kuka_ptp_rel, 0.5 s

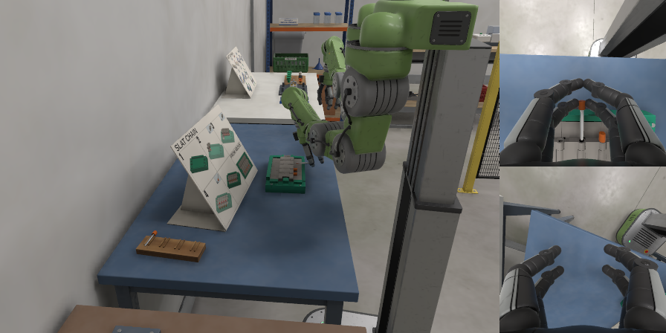R joints 76 14 75 26 116 153 -80, 206 -687 164, 0 0 -100, -51 86 0, 64, tips 18 -40 147, 18 40 147, -18 40 147, -18 -40 147. L joints -63 13 56 35 145 143 110, 219 -271 63, -36 -3 -93, -12 99 2, 0, tips 18 7 146, 18 -6 146, -18 -13 147, -18 11 147. Torso joints 728. Base. Camera 149 1077 672, 21 -88 -43, -97 -23 -2

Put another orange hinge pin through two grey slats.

R: PTP_REL {A1 0.04, A2 0.36, A3 -0.47, A4 -0.01, A5 0.15, A6 -0.15, A7 0.10}
R: GRIP(63.8)
L: PTP_REL {A1 -0.06, A2 0.43, A3 -1.24, A4 0.05, A5 0.76, A6 -1.04, A7 0.36}
